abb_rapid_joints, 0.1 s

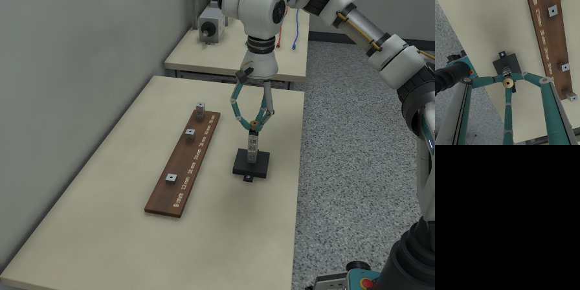R joints 134 30 -97 96 -63 96 -64, 508 -34 137, 0 0 -100, 63 -78 0, 17, tips 0 -13 198, 14 5 199, -13 11 199. Torso joints 179. Base. Camera 433 732 667, 17 -77 -61, -98 -22 0
MoveAbsJ [134.1,30.3,-96.9,96.0,-63.1,96.0,-63.7], vmax, fine, tool0;
g_MoveTo 17.1;
Set_thumb [0.0,-12.9,198.1];
Set_index [13.8,5.1,198.7];
Set_middle [-13.4,10.7,198.5];
Set_torso [179.1];
Set_base [0.0,0.0,0.0];

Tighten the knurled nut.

MoveAbsJ [138.0,30.4,-101.9,96.7,-60.2,92.9,-26.7], vmax, fine, tool0;
g_MoveTo 2.0;
Set_thumb [0.0,4.1,192.0];
Set_index [-13.3,-5.2,186.8];
Set_middle [8.5,-8.2,188.5];
Set_base [-0.1,0.0,0.0];
